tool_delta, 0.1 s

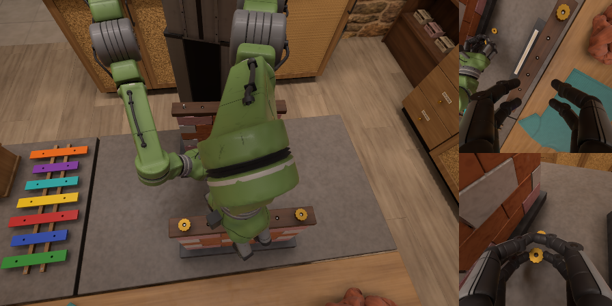R -10 712 345, 65 67 36, 49 0 -87, 0, tips 19 -7 142, 18 3 140, -18 18 146, -18 -17 145. L 22 448 98, 0 100 0, 55 0 -84, 49, tips 18 33 147, 18 -33 147, -18 -32 146, -18 32 146. Base. Camera 782, 2 88 48, 100 -2 0

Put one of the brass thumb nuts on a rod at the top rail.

R509500493501501500500t500513493i500482489m500465481r500533482 L500500500500500500499i500500500m500501500r500500500 B500500500
